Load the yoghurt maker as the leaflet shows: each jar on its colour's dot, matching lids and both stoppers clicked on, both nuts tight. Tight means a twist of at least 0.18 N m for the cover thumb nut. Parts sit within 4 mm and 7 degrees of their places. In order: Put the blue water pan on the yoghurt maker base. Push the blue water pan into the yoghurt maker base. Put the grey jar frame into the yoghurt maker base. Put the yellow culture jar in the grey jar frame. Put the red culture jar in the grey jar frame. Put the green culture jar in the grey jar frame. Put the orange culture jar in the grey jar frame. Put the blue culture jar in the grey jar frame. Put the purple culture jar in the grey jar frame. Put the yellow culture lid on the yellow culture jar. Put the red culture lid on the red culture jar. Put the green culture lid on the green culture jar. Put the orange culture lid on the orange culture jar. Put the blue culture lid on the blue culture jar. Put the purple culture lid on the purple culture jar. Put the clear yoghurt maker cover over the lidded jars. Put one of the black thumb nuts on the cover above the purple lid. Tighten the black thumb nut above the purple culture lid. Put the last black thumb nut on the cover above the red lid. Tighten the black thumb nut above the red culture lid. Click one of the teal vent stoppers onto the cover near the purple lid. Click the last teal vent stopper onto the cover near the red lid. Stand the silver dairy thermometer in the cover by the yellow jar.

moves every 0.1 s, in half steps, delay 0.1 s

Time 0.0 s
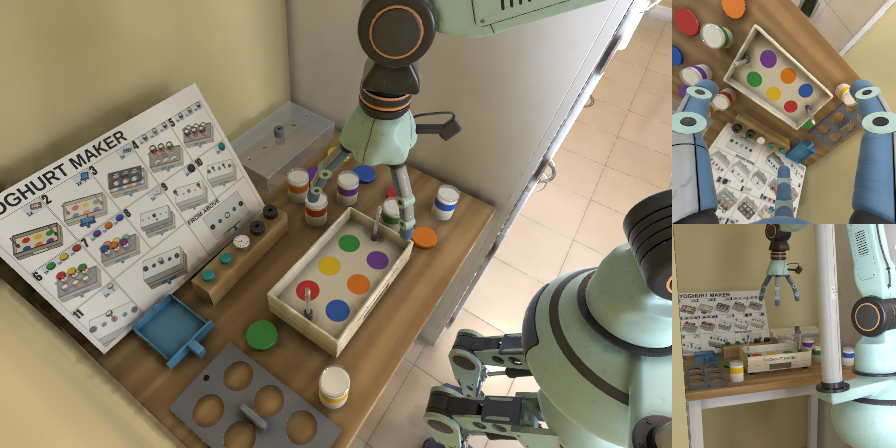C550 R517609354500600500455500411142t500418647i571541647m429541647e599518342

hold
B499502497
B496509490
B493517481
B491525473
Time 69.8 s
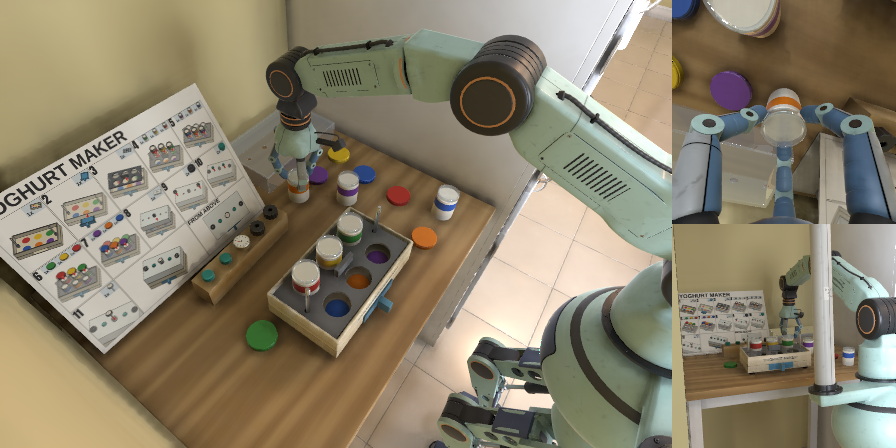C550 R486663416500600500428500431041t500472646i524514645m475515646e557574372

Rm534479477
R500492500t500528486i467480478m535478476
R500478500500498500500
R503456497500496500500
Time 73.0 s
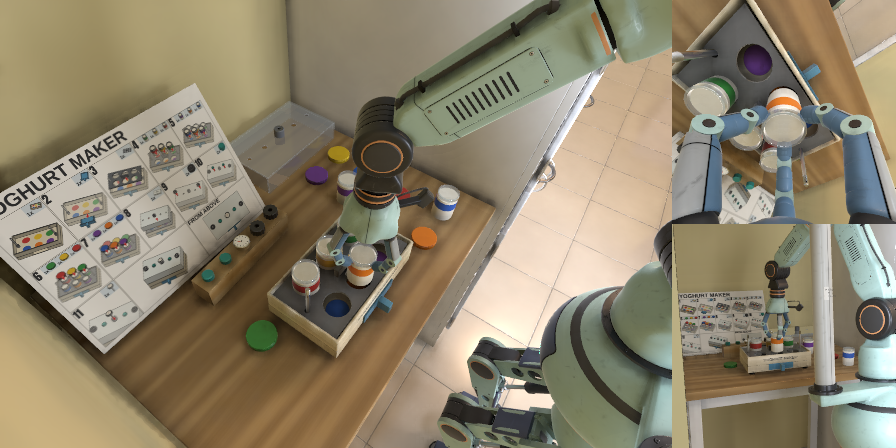C550 R518643351500600500480500402041t500472645i524514645m475515646e586527340

R500510500
R500512500
R500512500
R500510500
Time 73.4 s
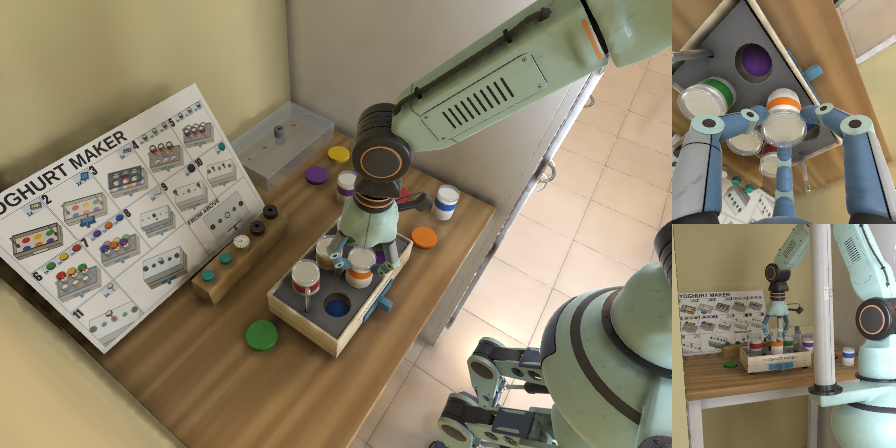C550 R518646351499600499480499402041t500472645i524514645m475515646e585528341

R500510500
R500510500i466481478m534476476
R500510500
R500510500
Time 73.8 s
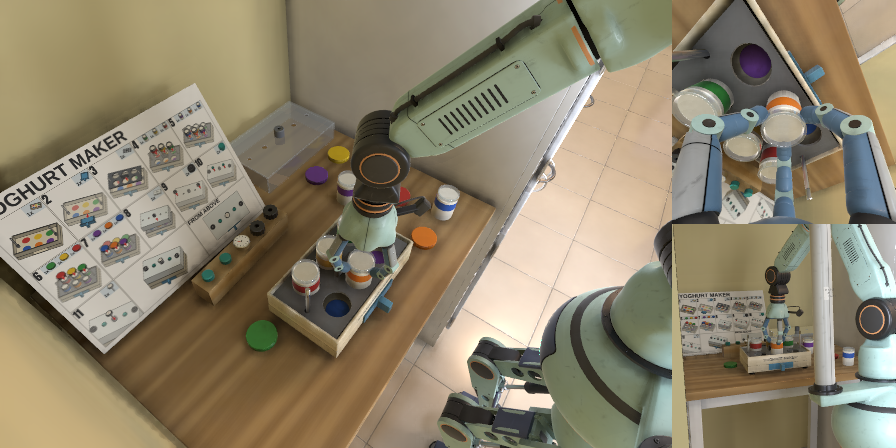C550 R518649351499600499480499402041t500472645i523515645m475514646e584529341

R500510500
R500510500
R500510500
hold
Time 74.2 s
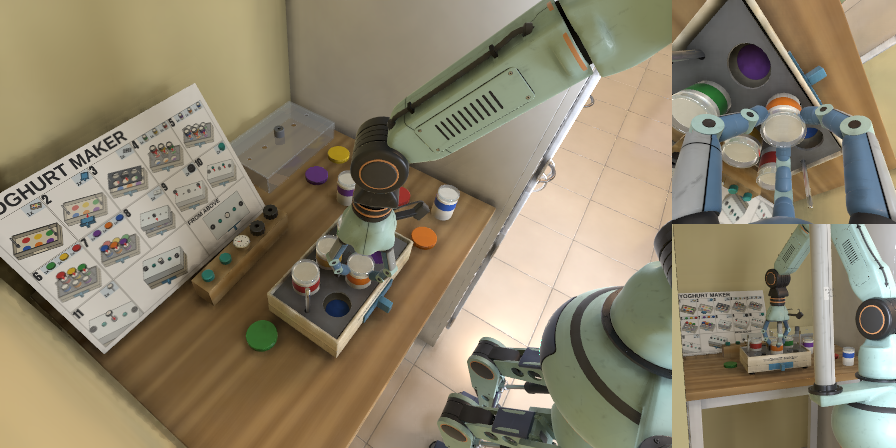C550 R518651351499600499480499402041t500472645i523515645m474514646e583530341

Ri468480478
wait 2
Rt500518493i479487489m523485488
R500498500t500503499i496498499m504497499
R500494500t500498500i501501500m499501500
R500490500t500497500i503502500m497502500
R500480500t500495500i505503500m496503500
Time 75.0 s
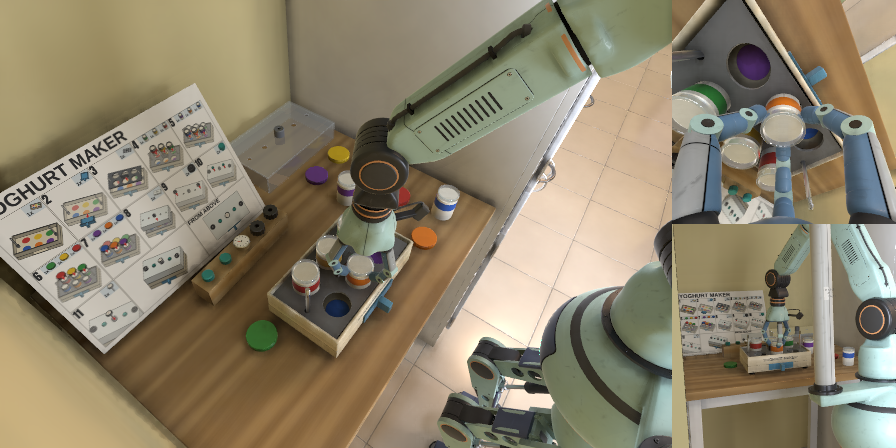C550 R518651351499600499480499402044t500470646i524515646m472515646e582530341

R501468502t500494500i507503500m496503500
R512456508500502500500i505502501
R529452515500504500500t500498501m499501500
R554470533500506500500
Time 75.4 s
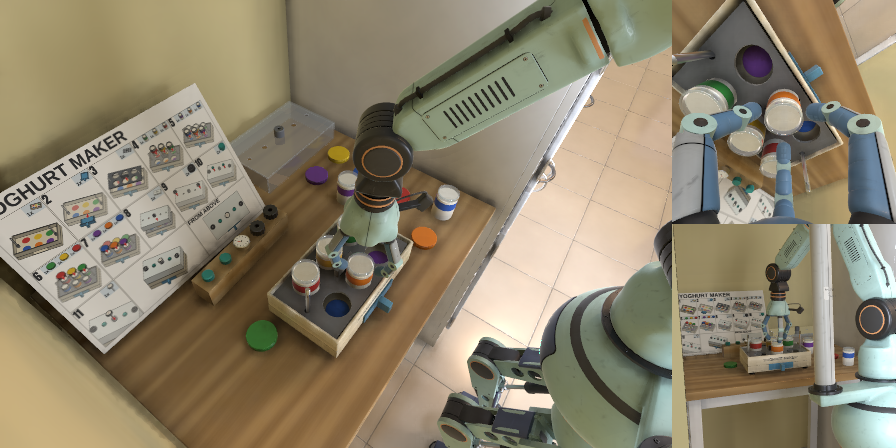C550 R519644352499600499480499402056t500464646i531518646m468518646e587527341

R575496549500508500500t500498500i502501500m498501500
R582512559499510498500t500498500i502501500
R584518565500510497500
R578520567502510499500
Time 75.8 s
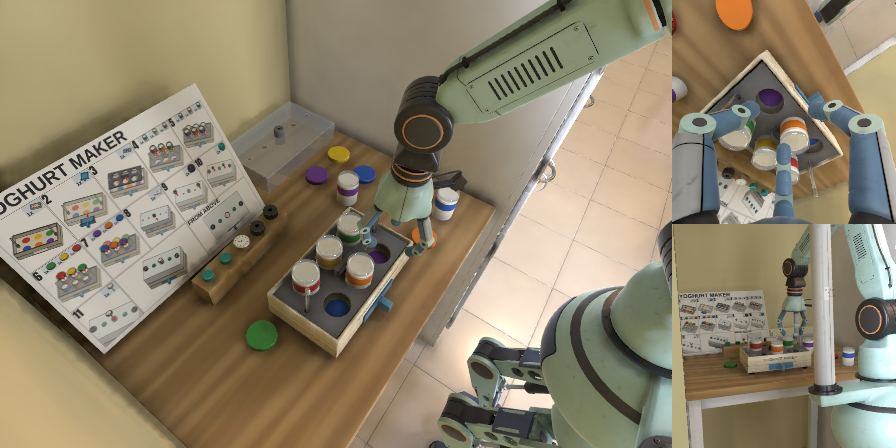C550 R531641360498600499475499403059t500462646i532519646m467518646e598522342

R576522572502512499500
R573522577502512499500
R569520581503512497500
R563520583503512497500
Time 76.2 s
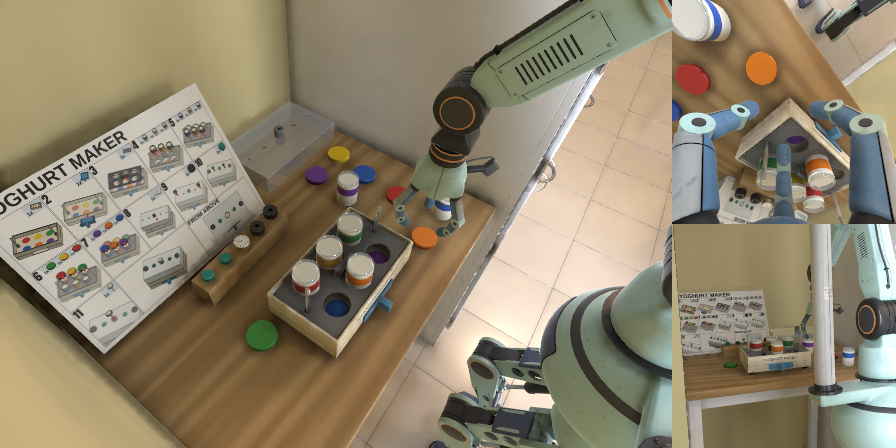C550 R551646377498600499466498406061t500461647i533520646m466519646e603521345

R560520586502510499500
R555520590502510499500
R548518585502508496500
R534514565503506497500
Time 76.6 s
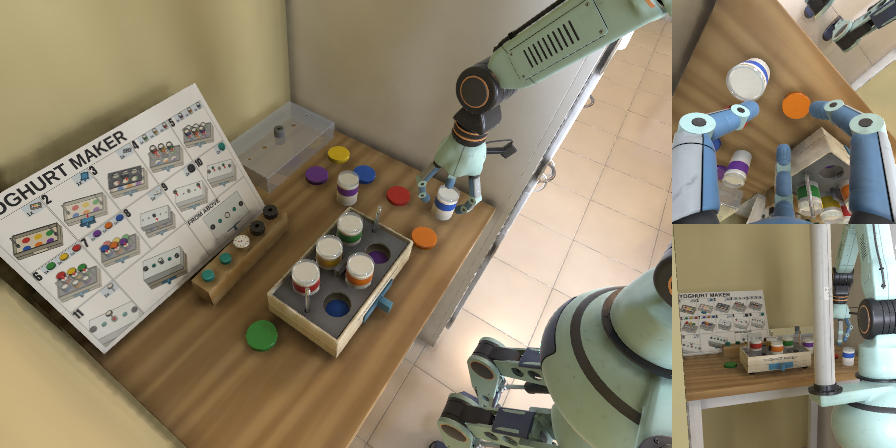C550 R564650396499600499458499409061t500461647i533520646m466519646e603523352

R521510543
R510504521
hold
R500500500
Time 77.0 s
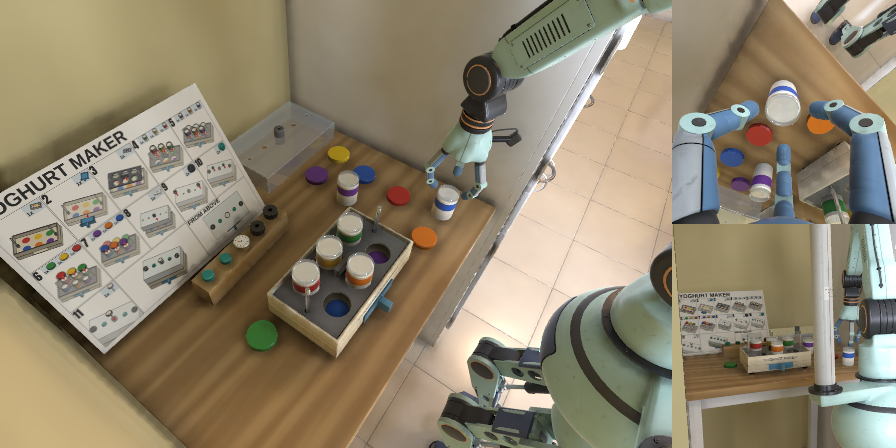C550 R569653406500600500456500410061t500461647i533520646m466519646e602525358

hold
R500502500
R500510500
R501520502
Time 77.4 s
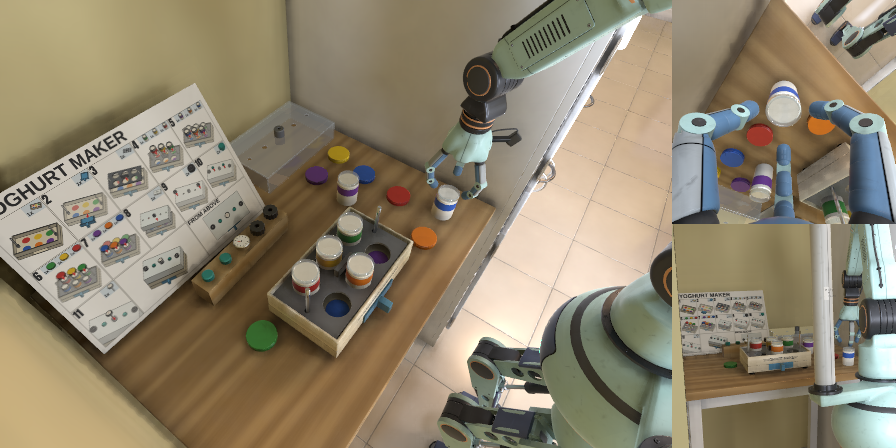C550 R569653406500600501456500410061t500461647i533520646m466519646e602525358

R501530502
R500534500
R500530500
R500522500t500506500i496497500m505498500
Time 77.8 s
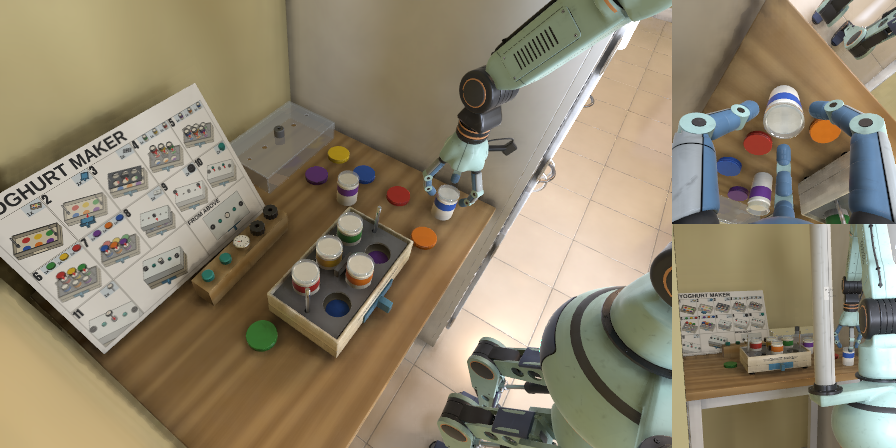C550 R570660406500600500456500410061t500461647i533520646m466519646e600527361

R500514500t500504500i498498500m502499500
Rt500509498i489493497m512494497
R500502500t500504500i497498500m504498500
Rt500504501i497498501m503498501
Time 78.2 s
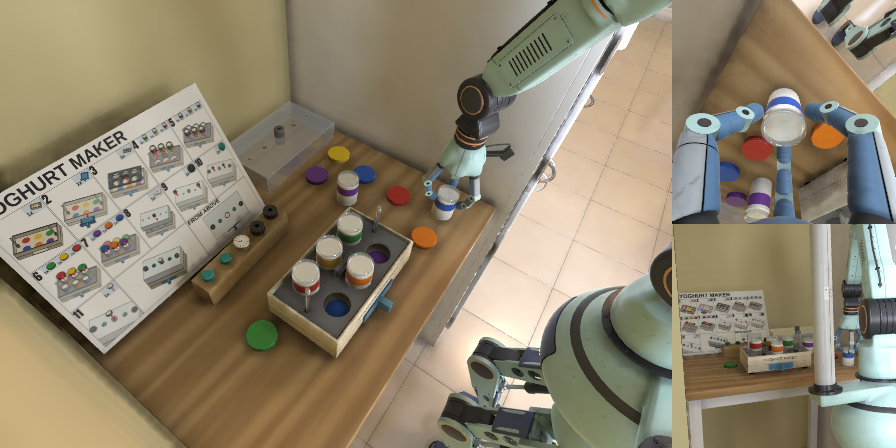C550 R570662406500600500456500410046t500469646i527515645m473516645e598529363

Rt500503499i496498499m504498499
Rt500516494i480488491m521488491
R500496500t500527487i467481480m533481479
R500482500t500530484i464480476m536479475
R497462497499498498500i465481477
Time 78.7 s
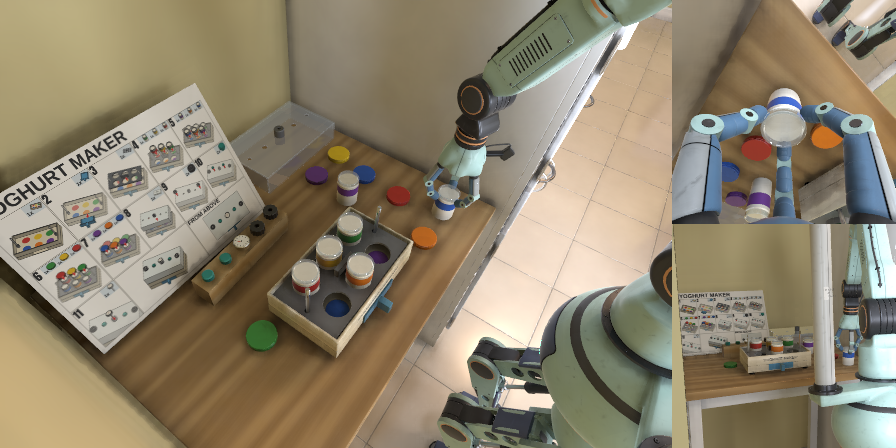C550 R570661406500600500456500410041t500471646i525514645m475514645e598529363

R486438483499494498500m535479476
R471422469500490500500t500528486
R456428448498486501500
R440444433498484501500
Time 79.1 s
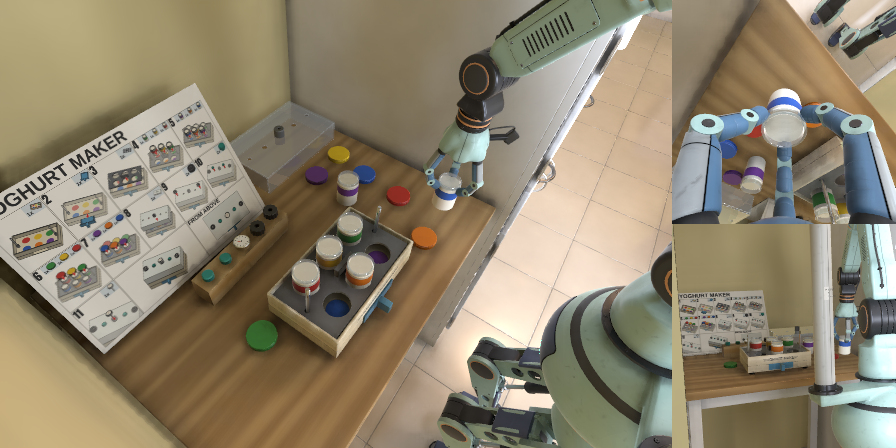C550 R565648401500600500461500408041t500472645i525514645m475515645e603524355

R432460424500482500500
R429468419500482500500
R428472422498482501500
R428472422498480501500
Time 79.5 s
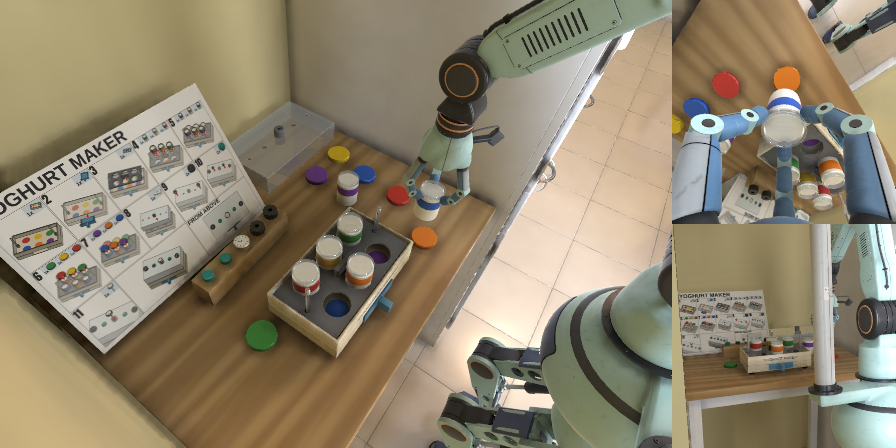C550 R550639384500600501474501404040t500472645i525514645m475515645e605520345

R430472420498480501500
R429470419498480501500
R430470420497478500500
R427472420497478500500
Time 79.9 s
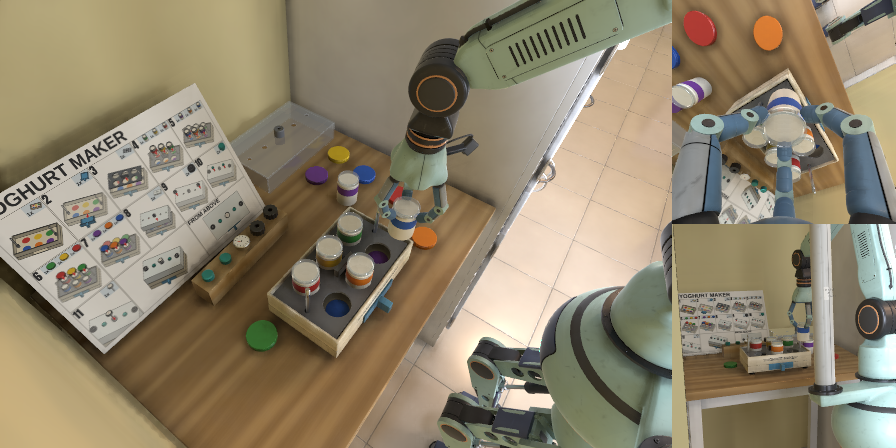C550 R535632367500600501489501401040t500472645i524514645m475515645e603520341

R427474420498480501500
R429478419498482501500
R429492419498482501500
R430512423498484501500
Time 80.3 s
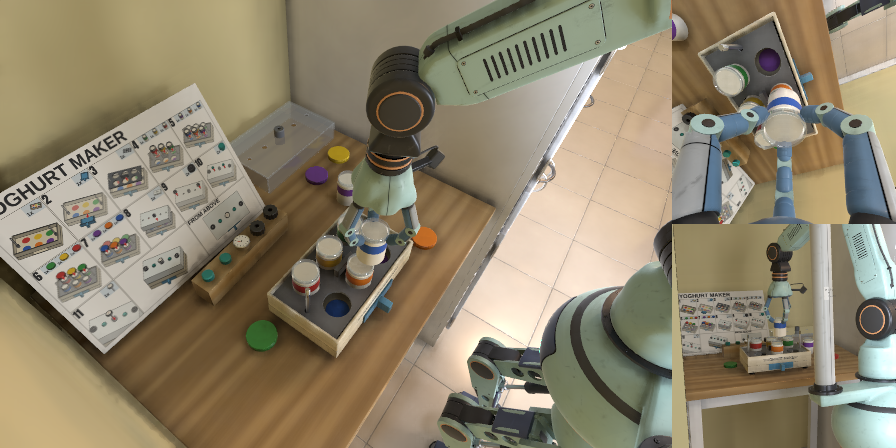C550 R519627350500600501504501400040t500472645i524514645m475515645e596522339

R444544437498486501500
R462570459498488501500i465482478m535478475
R480568480498492501500
R495550494498496501500
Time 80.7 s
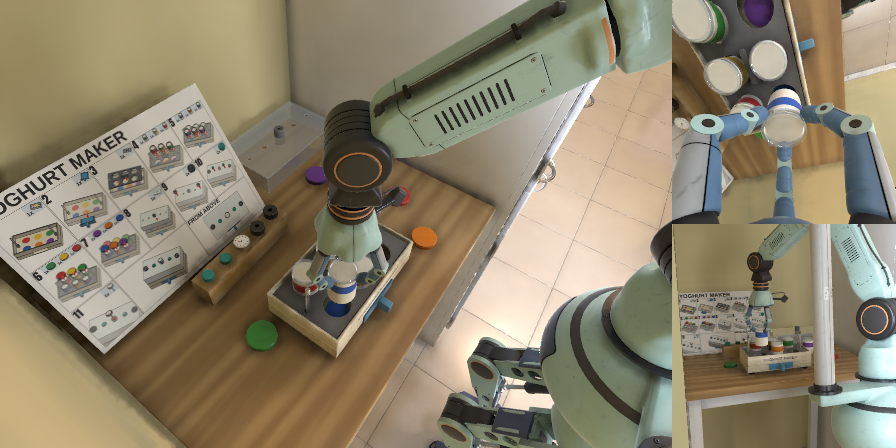C550 R509638338500600501514501401040t500472645i524514645m475515645e584528336

R500524500
R501506502
hold
hold
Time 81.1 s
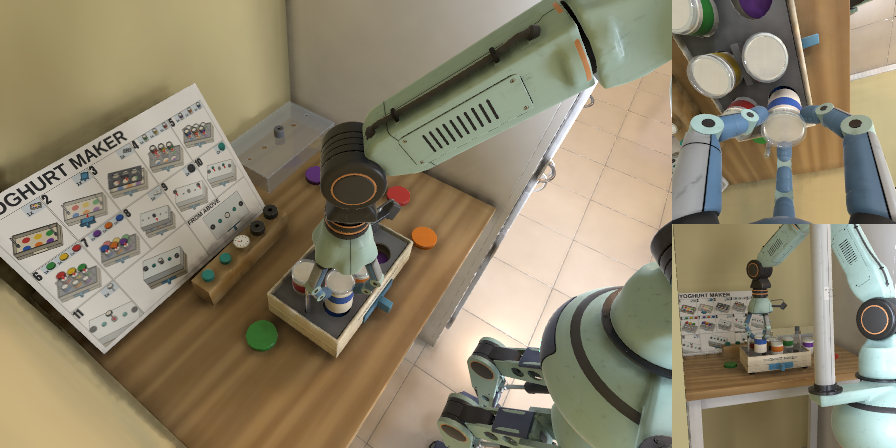C550 R508643337500600500515500401040t500472645i524514645m475515645e580530336

R500500500
R501504502
R503508503
R504510505
R503510503
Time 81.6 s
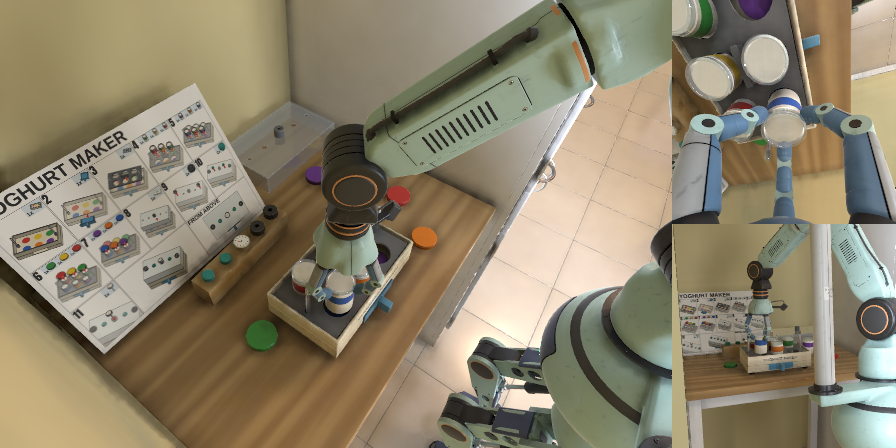C550 R509644338500600500515500401040t500472645i524514645m475515645e580530336

R501510502501500502500
R498510501
R500510500
R500512500
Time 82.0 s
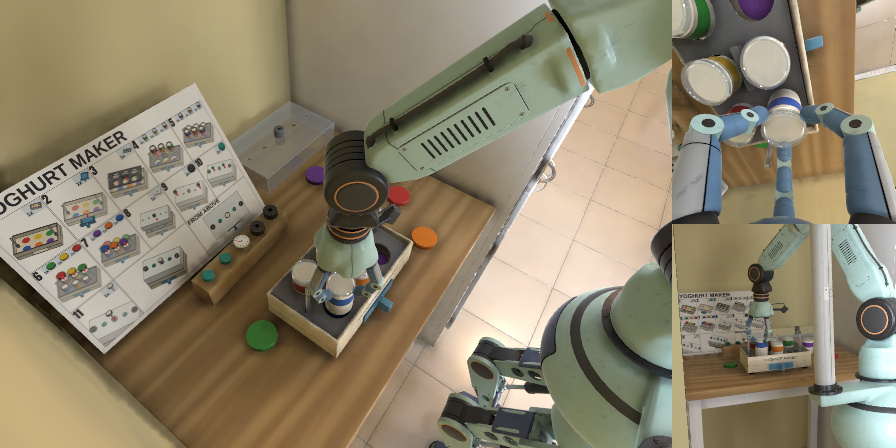C550 R509646338499600501515501401040t500472645i524514645m475515645e579531336

R500512500
R500498500
hold
hold
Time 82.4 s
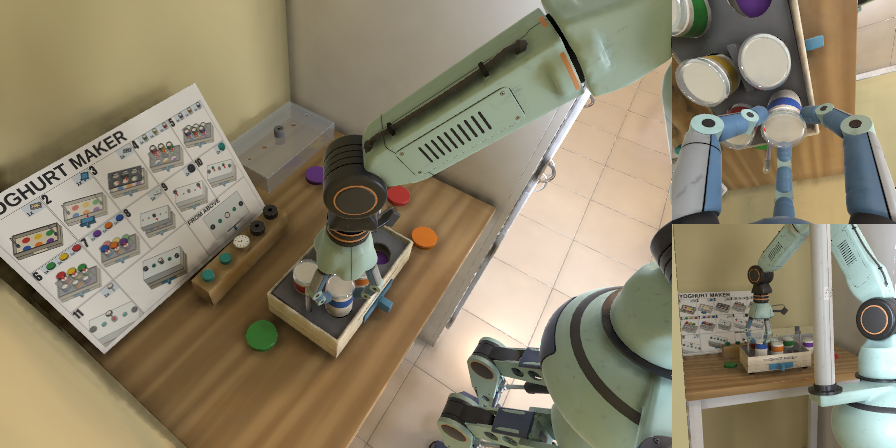C550 R509647338499600501515501401040t500472645i524514645m475515645e579531336

hold
hold
hold
R501492502
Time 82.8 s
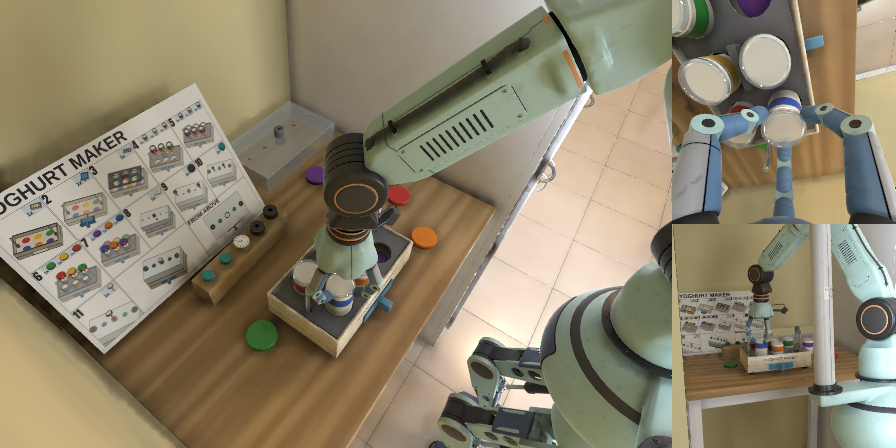C550 R509647338499600501515501401040t500472645i524514645m475515645e579531336

R501486502
R500484500i465483479m536478474
R500486500
R500490500
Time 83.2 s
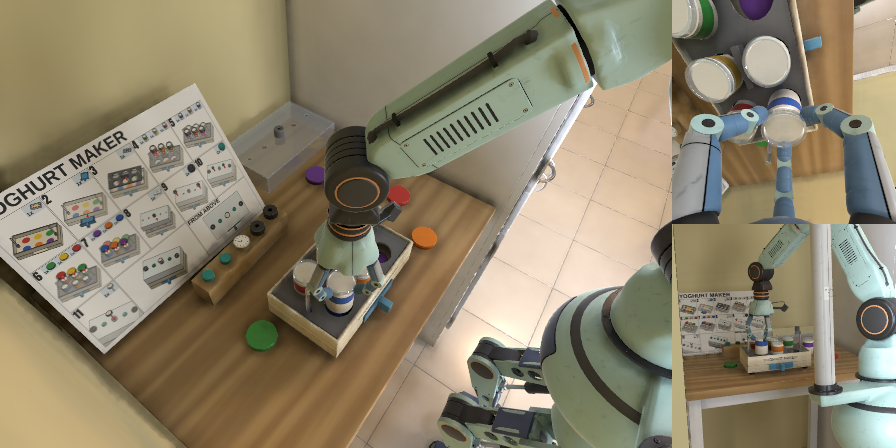C550 R509644338499600501515501401040t500472645i524514645m475515645e580530336

hold
hold
hold
R499502498
R499504496
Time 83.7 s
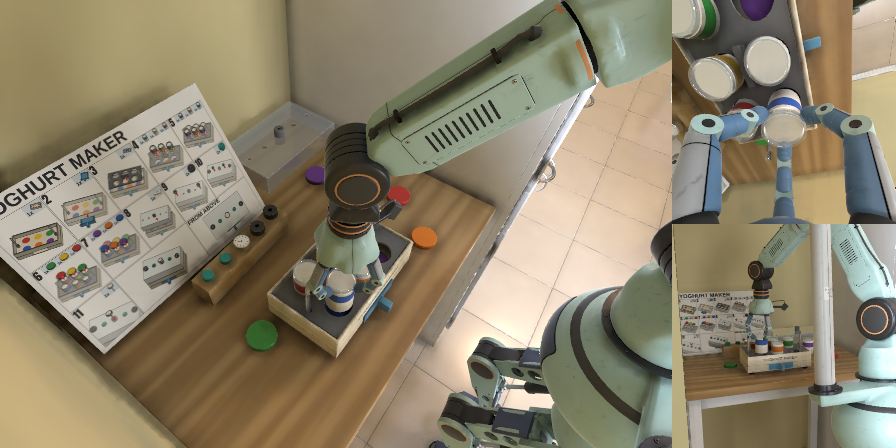C550 R509643338499600501515501401040t500472645i524515645m475515645e581530336

R499506496
R500508497
R500510500
R500512500
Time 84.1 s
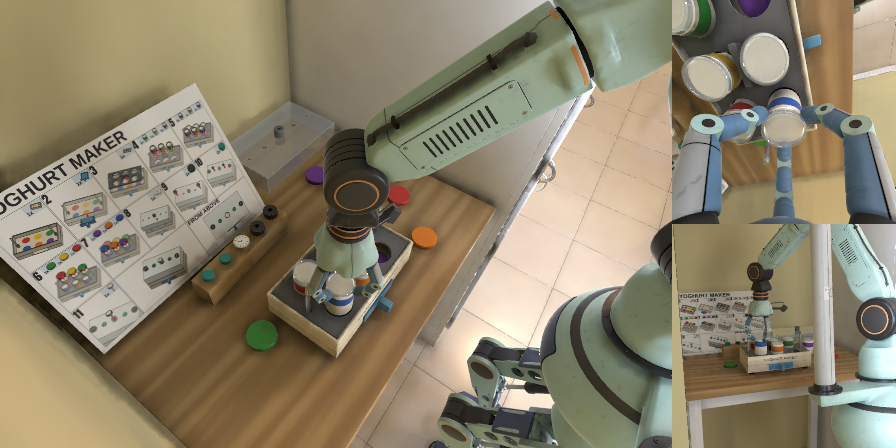C550 R509645338499600501515501401040t500472645i524515645m475515645e580531336

R500512500
R500510500
R500510500
R500510500
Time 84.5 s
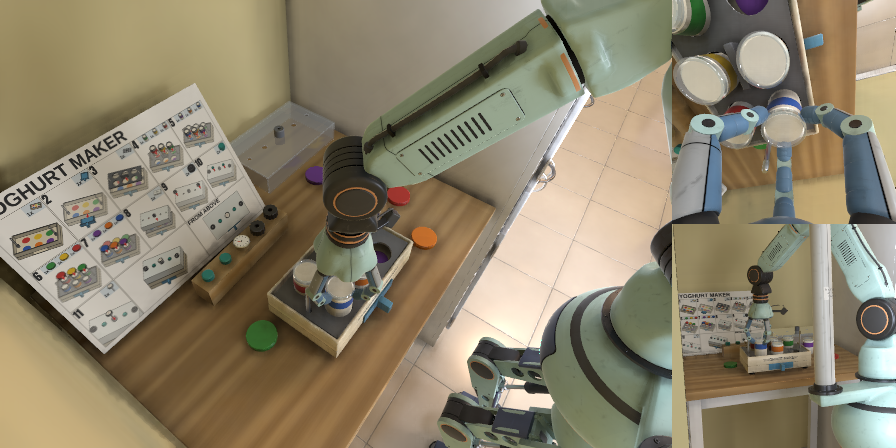C550 R509648338499600501515501401040t500472645i524515645m475515645e578531336

R500510500
R500510500
R503510500
R503510500
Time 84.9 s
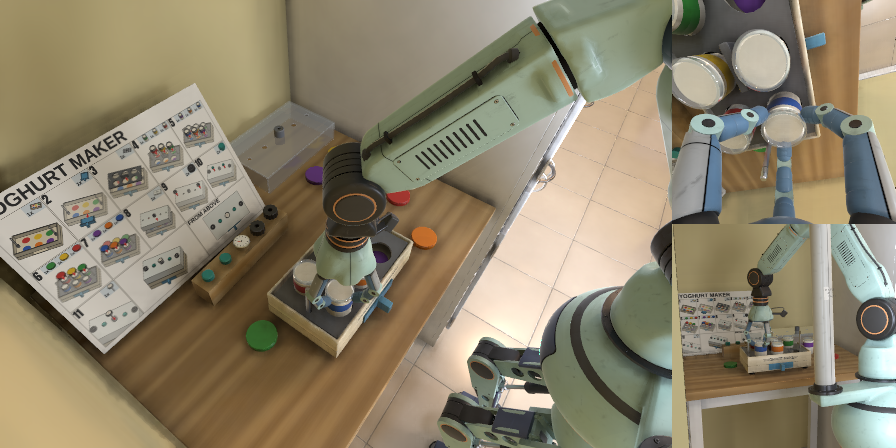C550 R509650338499600501515501401040t500472645i524515645m475515645e577532336

R500508500
hold
hold
Rt500526487i467484481m535479475
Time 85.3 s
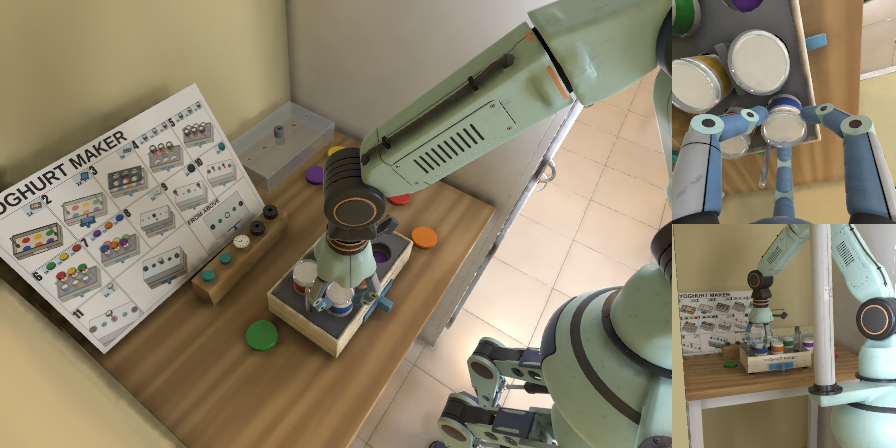C550 R509652338499600501515501401040t500472645i524515645m475515645e576533336

Rt500513495i483492493m519489491
R500498500t500499500i500500501m500500501
R500494500t500498500i502501500m498501500
R500490500t500496500i503502500m497502500
R500480500t500497500i503502499
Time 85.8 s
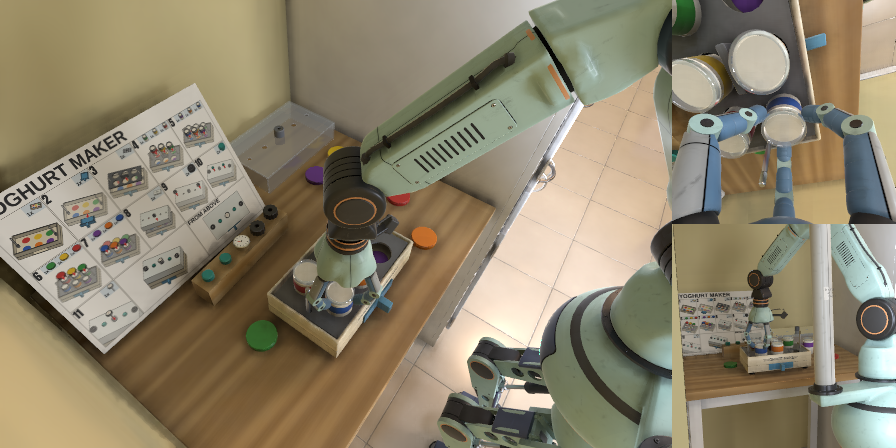C550 R509651338499600501515501401045t500470645i526515646m473516646e577533336

R501470502m498501500
R502456512t500498500i503501500m498501500
R501448526t500497501i503501501m498501501
R504462557t500497501m498501501
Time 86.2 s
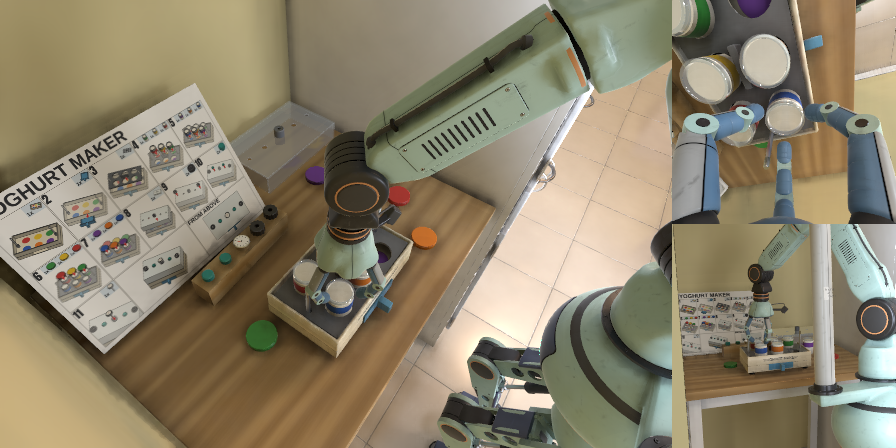C550 R509644339499600501515501401051t500467645i529517645m471517646e580530336

R507480586t500497501i502501501
R508494599
R507500604t500497500i503502500m497501500
R507502604502500499500
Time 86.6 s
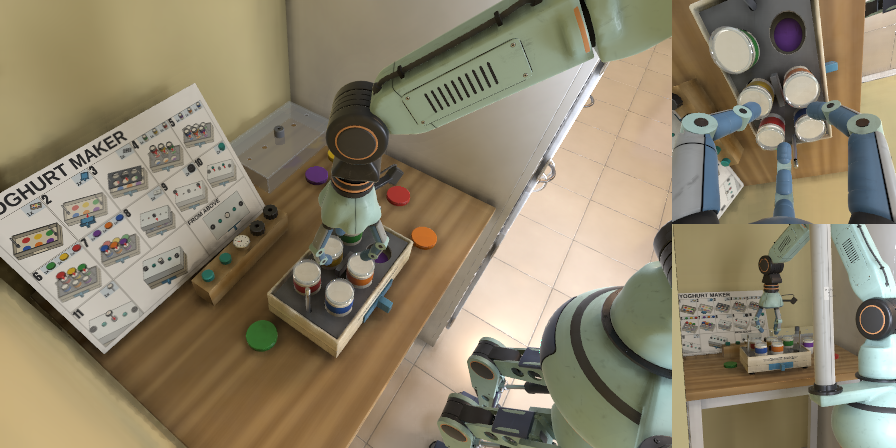C550 R510639355499600500515500401056t500464646i531518646m469518647e583529341

R507504604i502501500m498501500
R507502604
R508502606
R507502601500500500500
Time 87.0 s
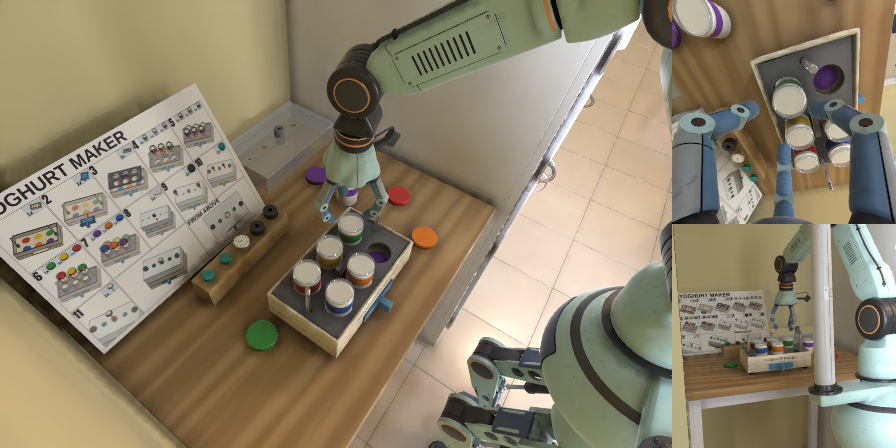C550 R512639378499600500515500401061t500461646i534520646m466519647e582532350

R507504601
R506508603502500499500
R508518599
R507538586
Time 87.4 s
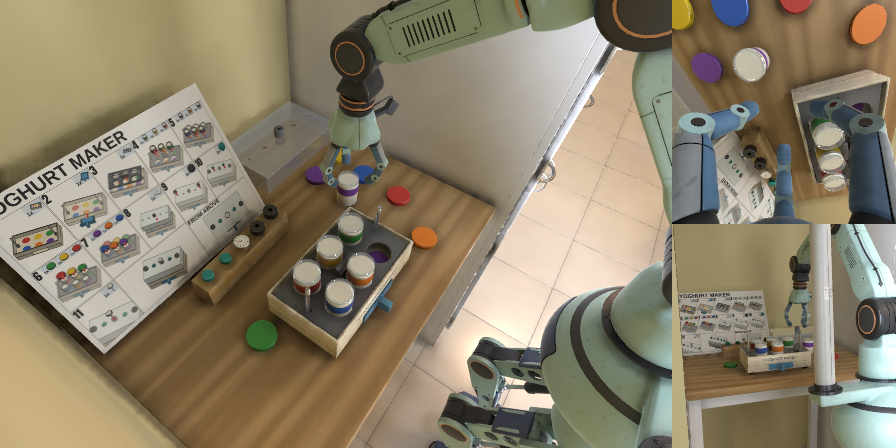C550 R513640400500600499515499401062t500461646i534519646m466519647e579538359

R503556566
R501554538
R500540516
R501520502
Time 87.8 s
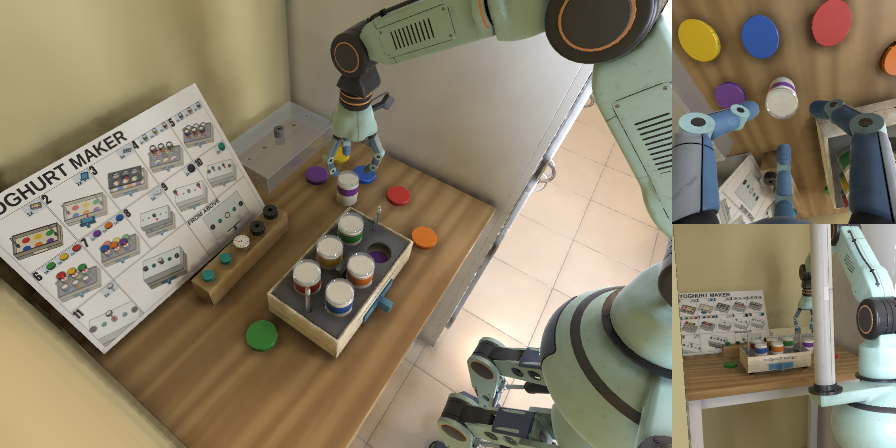C550 R514650415500600499515499401062t500461646i534519646m466519647e575546368

R502506499
hold
hold
R500510500
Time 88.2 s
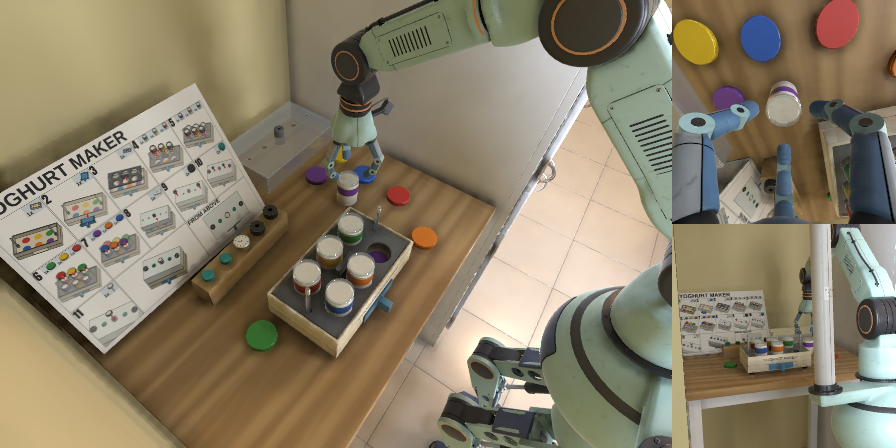C550 R515653415500600500515500401062t500461646i534519646m466519647e574547369

R501520502
R501530502
R500534500
R500530500
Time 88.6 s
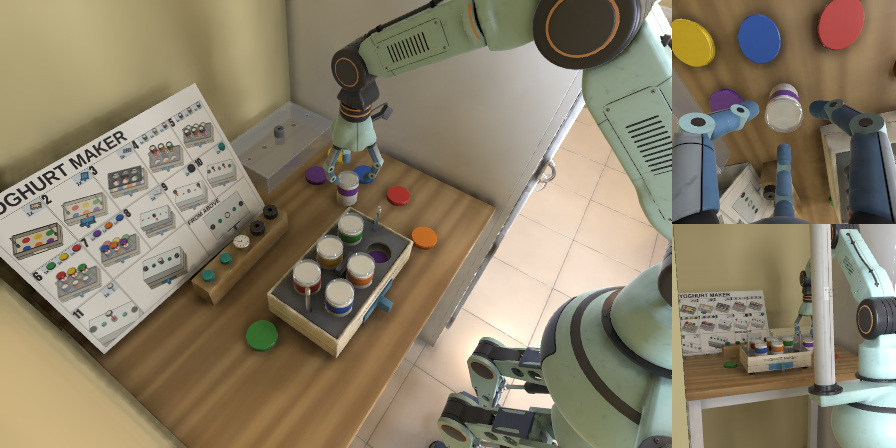C550 R515657415500600500515500401062t500461646i534519646m466519647e573549370

R500524500t500505500i495497500m505497500
R500514500t500511500i490494500m510494500
R500506500t500503500i499499500m502499500
Rt500509498i489493496m512493496
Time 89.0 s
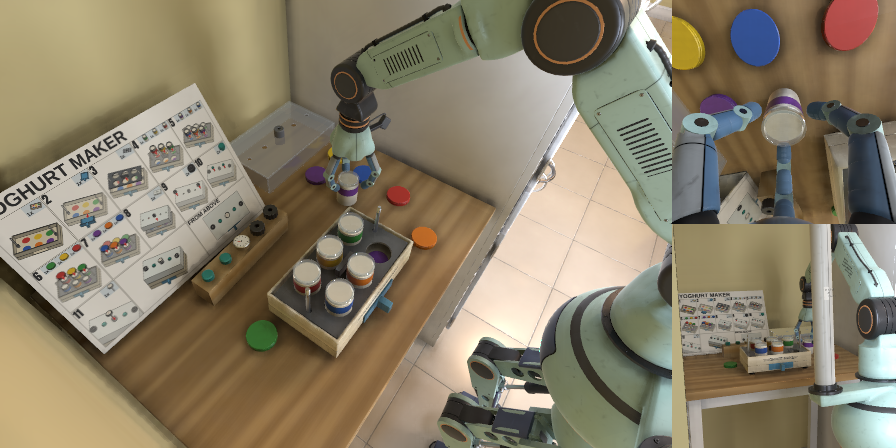C550 R515662416500600500515500401052t500466646i529517647m471517647e572551371

Rt500520492i475486488m526485487
Rt500531485i463479477m537479476
Rt500531484i463479476m537479475
R500496500
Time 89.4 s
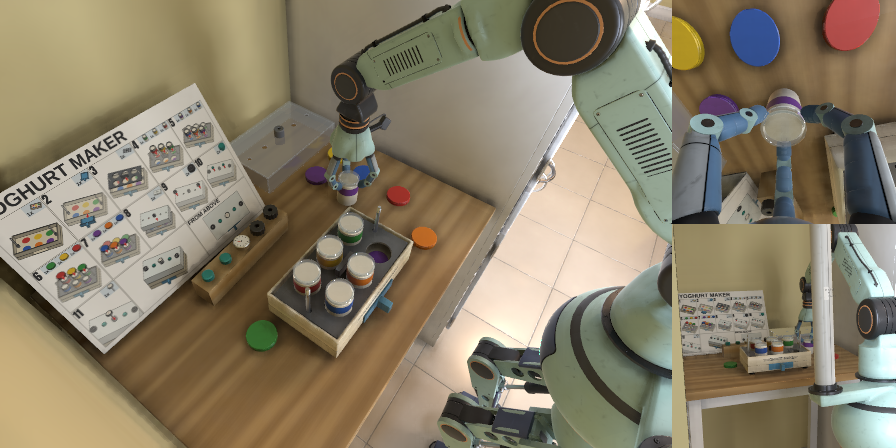C550 R515662416500600500515500401041t500471645i525514645m475514645e572551371

R500482500
R499464498500502500500
R495438491500508500500
R490416479500512500500
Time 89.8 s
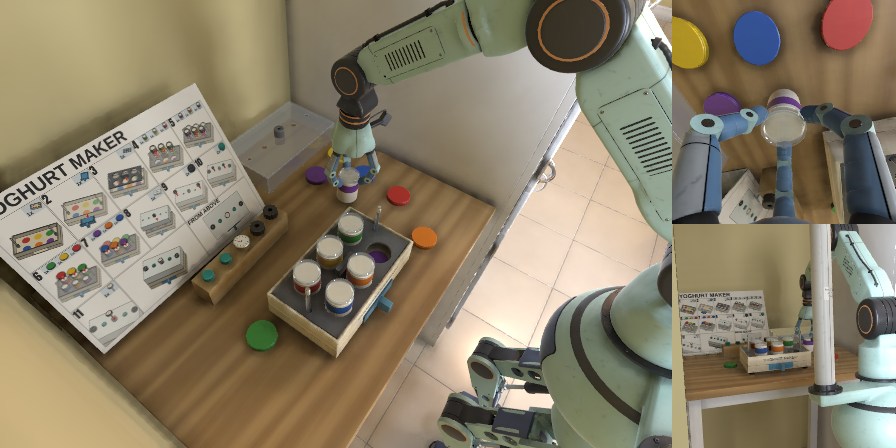C550 R515659415500600500514500401040t500472645i524514645m476514645e573549370

R483408462500516500500
R478412443500520500500
R478426424499522498500
R483442412497522500500
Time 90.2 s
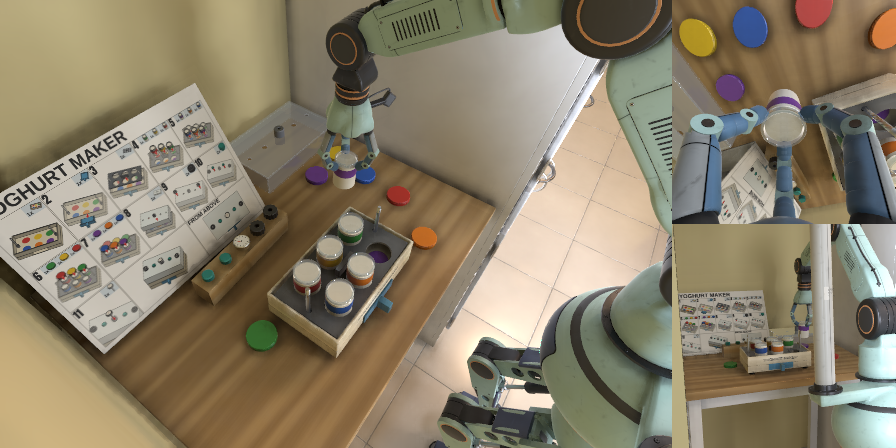C550 R511640407500600501502501400040t500472645i524514645m476514645e577541363

R497458403498524501500
R515468398500524500500
R535476402499524498500
R553484408499524498500
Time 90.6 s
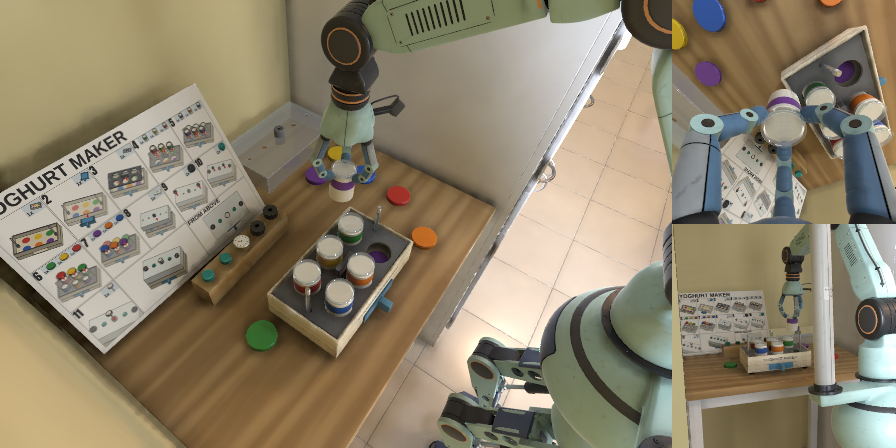C550 R510630387500600501484501401040t500472645i524514645m476514645e583532352

R569502421497522500500
R574522432497518500500m536478475
R556546455499514498500
R533560477499510498500
